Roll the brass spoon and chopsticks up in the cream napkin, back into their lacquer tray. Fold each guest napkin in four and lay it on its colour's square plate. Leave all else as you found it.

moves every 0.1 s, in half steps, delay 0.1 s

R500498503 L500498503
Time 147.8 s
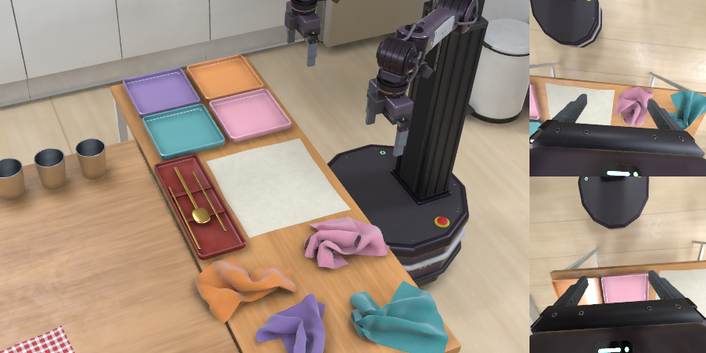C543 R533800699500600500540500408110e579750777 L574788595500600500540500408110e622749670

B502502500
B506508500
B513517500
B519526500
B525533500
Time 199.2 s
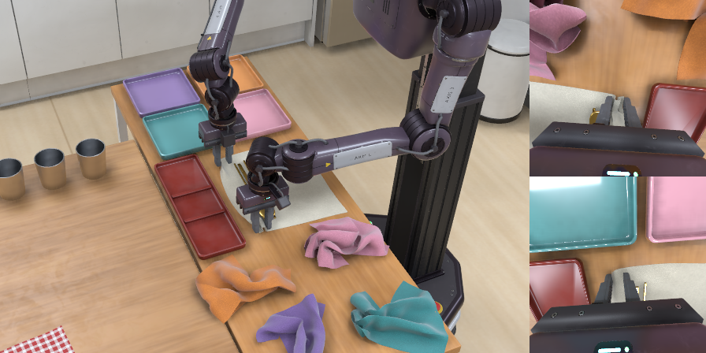C543 R483839633500600501592499539019e494739698 L506839574500600500408500460020e594776586

hold
R507504503499500502496 L507506503500500500496
R507504503 L510504502
R507506503500500500497 L510506502500500500497
L508506501
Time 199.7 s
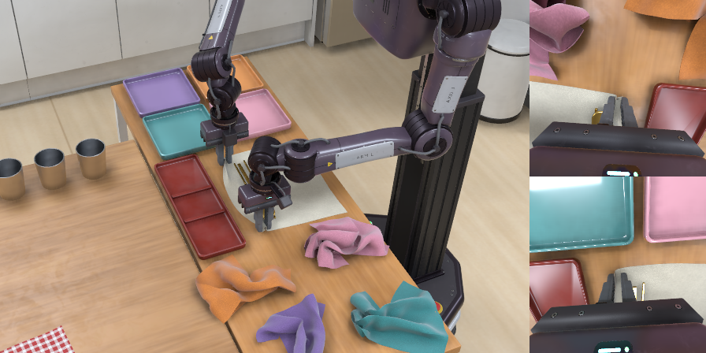C543 R484839633500600500592500539007e494739699 L507839575500600499408500460010e595777586

R507504503 L507506503501500498495
R507504503500500500495 L507506503501500498495
R507504505
R505504504 L506504501
hold
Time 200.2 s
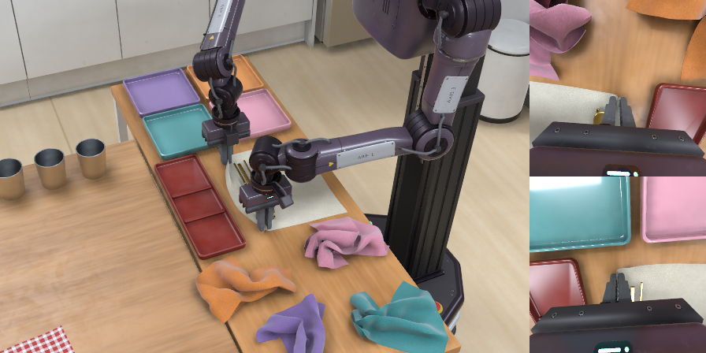C543 R485839633500600500592500539002e494739700 L508839575500600499408500460007e596777586

hold
hold
hold
hold
R503500503498500504500 L505500502498500504500
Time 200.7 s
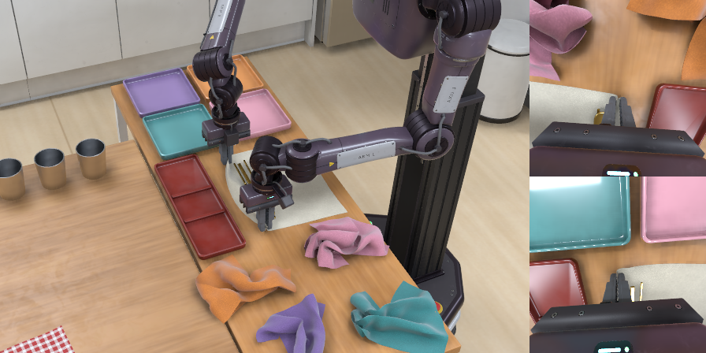C543 R485839633500600500592500539002e494739700 L508839575500600500408500460007e596777586

R505496504497500507500 L508496501497500507500
R505492504496498514500 L507490499494500513500
R503486503495498517500 L507484499493500516500
R503484503493500516500 L508484501493500516500
R507486505493500516500 L505488502493500516500
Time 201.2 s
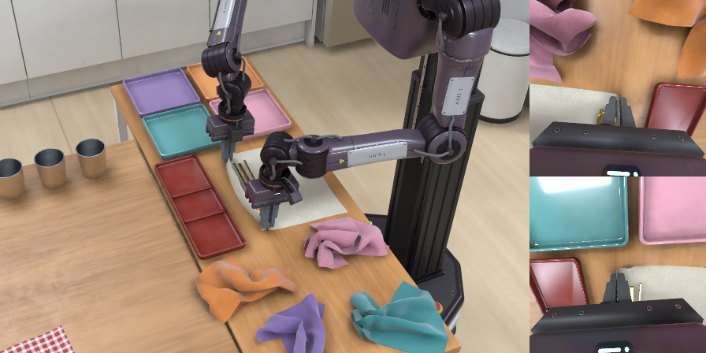C543 R485837634489599496591511540002e495739704 L509837575490599495409489461007e603777584

R507492505493500516500 L504490500493500516500
R505494504493500516500 L506492501493500516500
R505494502492498518500 L506494501493500516500
R507494503492498518500 L506494501495500517500
R507494505493500516500 L508494501494500519500
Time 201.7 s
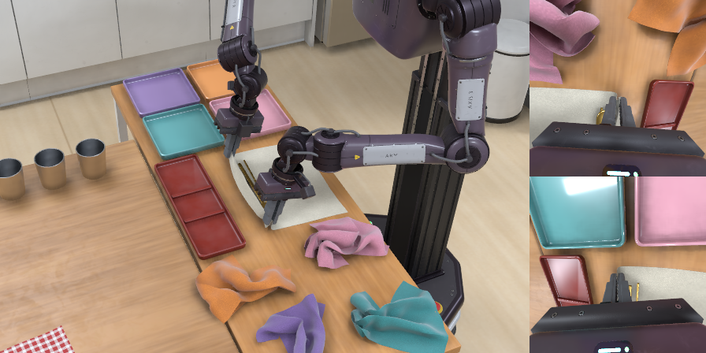C543 R486835635475596490588526539002e496738712 L510835575476596488411474462007e613775573

R508494506493500516500 L509496504492500518500
R507496503492500518500 L507496503493500516500
R507496503490500518500 L508496501493500516500
R507496505491500516500 L508496501493500516500
R508494506493500516500 L508496501493502516500
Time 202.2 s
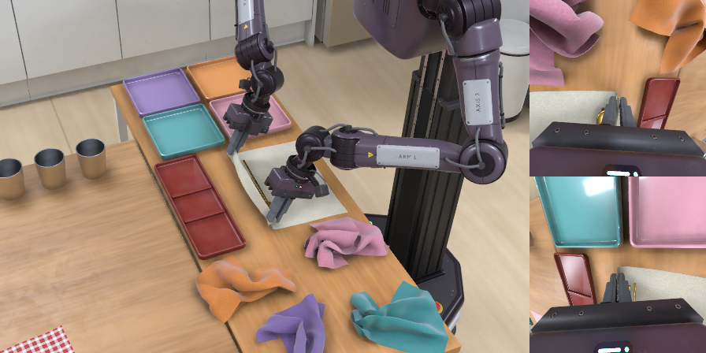C543 R488834636459590483582544536002e498737718 L512834576459590481418455464007e618769557

R507494505494500513500 L508496501494502513500
R505496504496500509500 L507498499496500509500
hold
hold
hold
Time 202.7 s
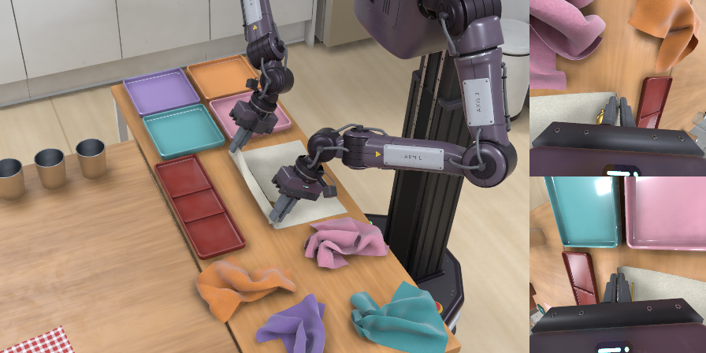C543 R489833637452585479578552534002e497735719 L513833576452585479422447467007e618764549

hold
hold
hold
hold
R502500501
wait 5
R501498503498500505500 L504496502498500504500
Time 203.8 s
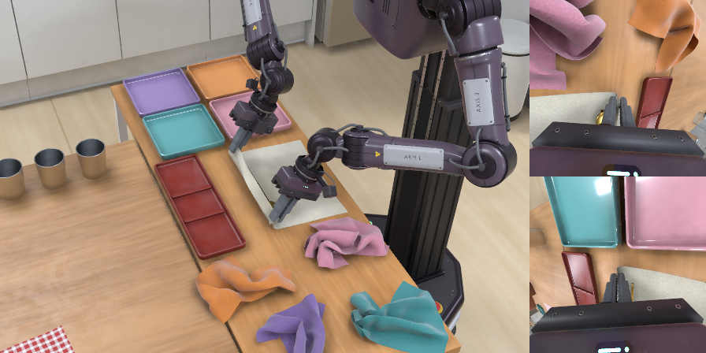C543 R489834637452585479578552534002e497735719 L513833576452585479422447467007e618764549

R501496503496500509500 L506494501497500507500
R504494502494500513500 L506494501494500513500
R505494504494500515500 L509494500495500515500
R504494506493500516500 L512494499495500515500
R504494506493502516500 L512496499493500516500
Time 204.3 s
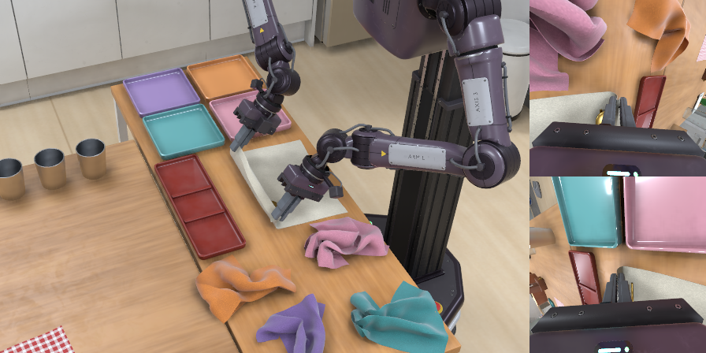C543 R489833638444579475572561532002e495732717 L515832576444579476427439468007e618762546

R506496507495502517500 L512498499491500516500
R508500508495500517500e486500442 L513498499493498516500
R510502507493500516500e502524460 L515500500493498516500
R510502511494502515500e518546479 L517502501492500514500e498504504
R509502515496502514500e520544489 L513500501493500510500
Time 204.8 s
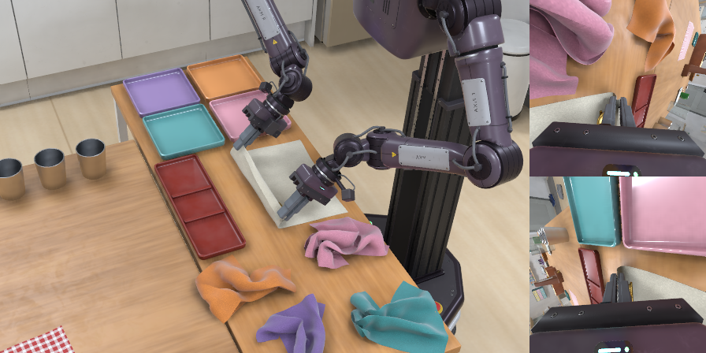C543 R492832638433569470563573527002e492732704 L518832577433568472437427473007e619761546

R506500511498500510500e517534490 L507500499494498508500
R503500508499502506500e511520496 L506502496
hold
hold
hold
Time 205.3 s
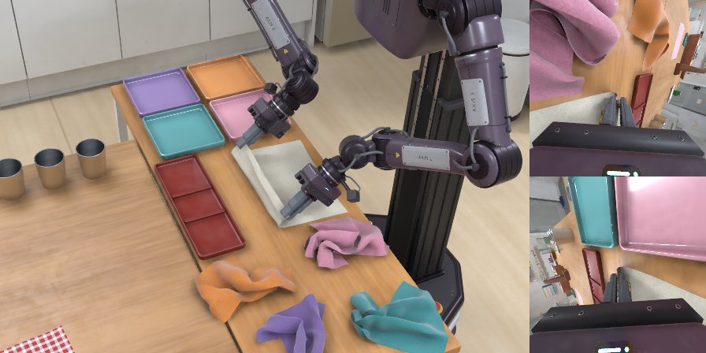C543 R493832639430564469559577525002e495740702 L519832577429564470441423475007e619762547

hold
R501502507 L505502498
R505504509e507508510 L508504501
R507504510e510514511 L514506504
R509506510502502501500e509514508 L516506507
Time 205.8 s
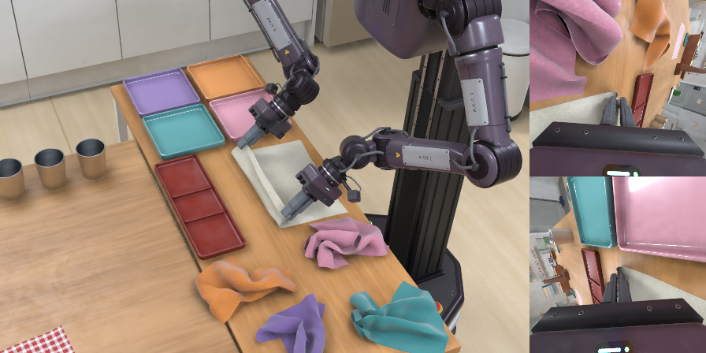C543 R493833640430564469559577525002e495740703 L520833578429564470441423475007e619762547

R511508509e511516505 L515506505
R512506507502500501500e511514505 L514508504
R510506507e510512507 L512506503
R505504504e509510508 L510504502
R503502503e506508507
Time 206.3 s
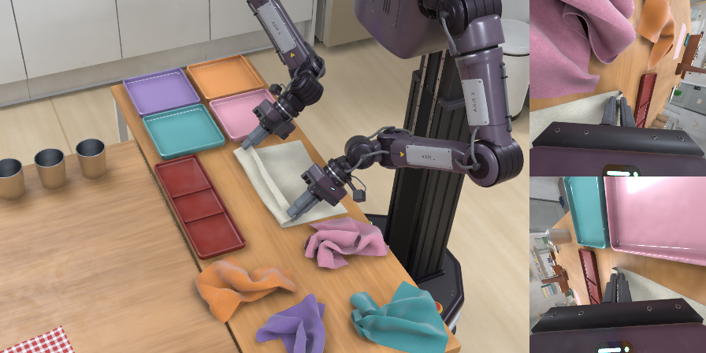C543 R496835641430564470559577526002e498744704 L523834580429564470441423475007e620763548

hold
L503500497
hold
hold
hold
